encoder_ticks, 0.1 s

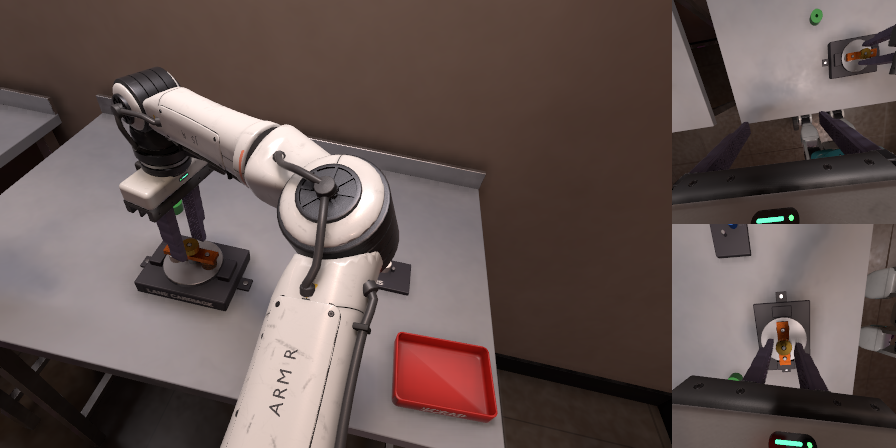R joints 110 5 -106 72 -67 84 -15, 495 9 967, 0 0 -100, -98 20 0, 39. L joints -21 135 47 101 134 -96 40, 381 269 1147, 0 0 -100, 0 -100 0, 128. Torso joints 324. Base. Camera 126 -269 1470, 69 7 -72, 21 -97 10
3304,2106,844,2873,1291,2999,1873,39,1809,3585,2583,3194,3576,952,2506,128,324,0,0,2048

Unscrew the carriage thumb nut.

3321,2100,817,2871,1317,2984,2178,39,1809,3585,2583,3194,3576,952,2506,128,324,0,0,2048
